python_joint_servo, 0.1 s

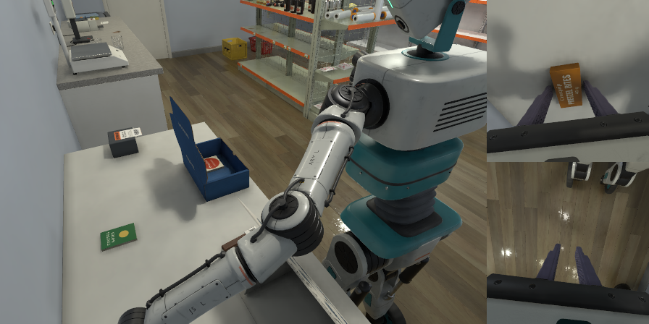R joints 83 42 -89 112 -96 89 -109, 410 -159 928, -1 -1 -100, 1 100 -1, 34. L joints 108 133 -125 43 75 -71 107, -239 746 798, -37 -4 -93, 10 -99 0, 70. Torso joints 404. Base. Camera -416 687 1522, 75 -33 -58, -41 -91 -1
right.servo_j([1.449, 0.728, -1.561, 1.952, -1.673, 1.548, -1.909])
right.gripper.move(0.034)
left.servo_j([1.884, 2.320, -2.179, 0.753, 1.303, -1.246, 1.859])
left.gripper.move(0.070)
torso.move(0.404)
base.move(0.000, 0.000, 0.000)

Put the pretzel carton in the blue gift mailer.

left.gripper.move(0.067)
